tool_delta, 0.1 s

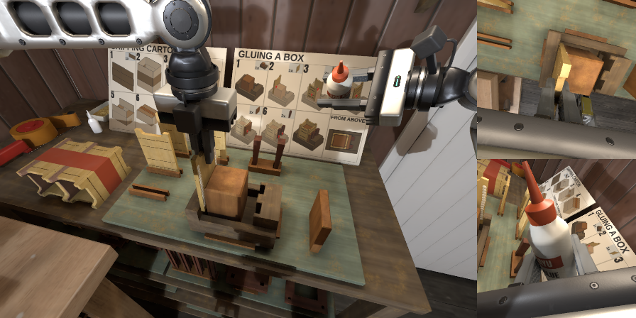R 171 165 379, -78 27 56, 25 -68 68, 39. L -61 243 280, 0 100 0, 97 0 -24, 7. Base. Head 14 42. Camera 429, 0 67 74, 100 0 0

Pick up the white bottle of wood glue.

R500500500500500500498 L500500502500500500493 B500500500
